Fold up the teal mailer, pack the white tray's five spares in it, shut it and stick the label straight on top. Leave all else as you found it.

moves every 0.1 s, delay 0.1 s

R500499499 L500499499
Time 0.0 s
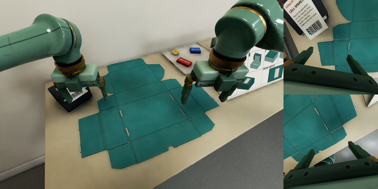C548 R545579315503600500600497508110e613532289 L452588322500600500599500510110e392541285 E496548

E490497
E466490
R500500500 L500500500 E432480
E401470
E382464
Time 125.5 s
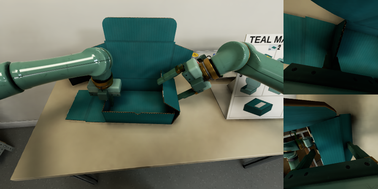C550 R523590330429570501570571498104e616559279 L465614332500600501600500500003e404553297 E500550

R506509500500500494500
R503504501500500496497
hold
R499500501500500500497
hold
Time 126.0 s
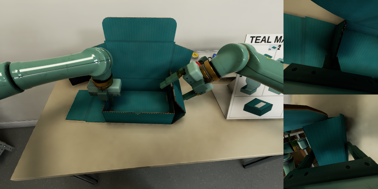C550 R525592330433574502574567498095e616558280 L465614332500600501600500500003e404553297 E500550

R499500501500500500497
hold
R500500501499500500497
hold
R499501501500500500497
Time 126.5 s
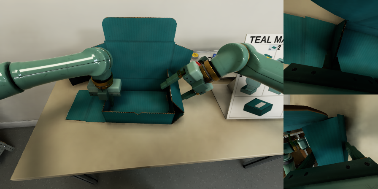C550 R525592330433574501574567498090e616558280 L465614332500600501600500500003e404553297 E500550

hold
R499500501500500500497
R499500501
hold
hold
hold
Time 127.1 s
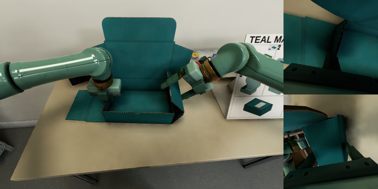C550 R525592330433574502574567498087e616558280 L465614332500600501600500500003e404553297 E500550

R497496501500500505513
R495492500500500509500
R495491500500500510500
R495492500500500509500
R497495501500500506500
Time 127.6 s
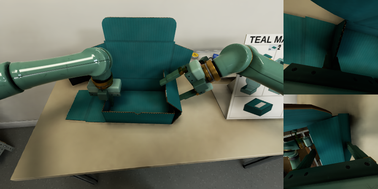C550 R523589330425566502566575498100e617560278 L465614332500600501600500500003e404553297 E500550

hold
hold
hold
R499501501500500500472
hold
hold
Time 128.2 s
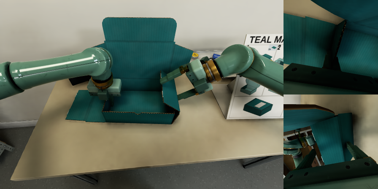C550 R523588330423564502564577498089e617561277 L465614332500600501600500500003e404553297 E500550

hold
hold
hold
R501504501500500494500
R501509501500500488500
R501511501499500486500
